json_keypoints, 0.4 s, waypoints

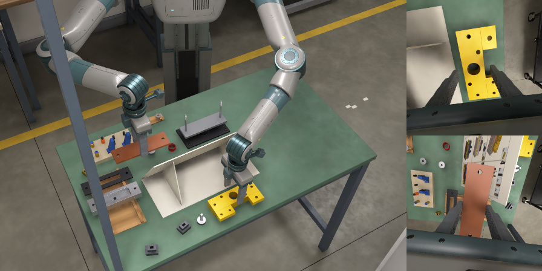R 669 -207 290, 1 0 -100, 93 37 1, 55. L 727 112 62, 0 0 -100, 91 41 0, 76. Base. Camera 1651 -117 1506, -64 8 -77, 10 100 2
{"right": {"points": [667.3, -206.5, 409.7, 633.7, -220.4, 289.3, 703.9, -192.7, 290.2]}, "left": {"points": [727.0, 112.2, 182.2, 770.9, 131.7, 62.1, 683.2, 92.0, 62.2]}, "base": [0.0, 0.0, 0.000]}

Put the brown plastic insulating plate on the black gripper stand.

{"right": {"points": [545.6, -104.8, 356.7, 515.2, -116.9, 236.7, 575.7, -92.1, 236.7]}, "left": {"points": [727.0, 112.2, 182.1, 770.9, 131.6, 62.1, 683.2, 91.9, 62.2]}}
